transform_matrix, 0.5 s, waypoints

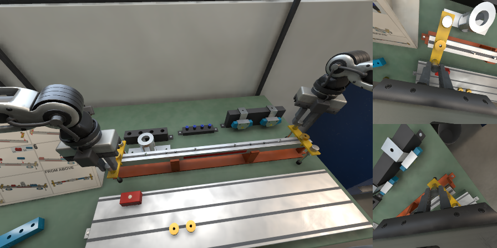R 435 -461 135, 1 0 -100, -50 -87 0, 19. L 340 181 134, 0 -1 -100, 0 -100 1, 19. Base. Head -7 46. Camera 120 -10 501, 69 -8 -72, -12 -99 0
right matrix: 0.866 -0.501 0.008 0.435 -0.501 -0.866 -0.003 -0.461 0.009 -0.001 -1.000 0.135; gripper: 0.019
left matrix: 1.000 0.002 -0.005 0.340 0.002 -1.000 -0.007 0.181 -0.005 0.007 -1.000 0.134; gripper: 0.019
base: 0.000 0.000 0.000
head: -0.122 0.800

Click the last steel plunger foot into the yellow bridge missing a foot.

right matrix: 0.865 -0.501 0.010 0.435 -0.501 -0.866 -0.003 -0.462 0.010 -0.002 -1.000 0.108; gripper: 0.000
left matrix: 1.000 0.001 -0.003 0.339 0.001 -1.000 -0.009 0.181 -0.003 0.009 -1.000 0.107; gripper: 0.000
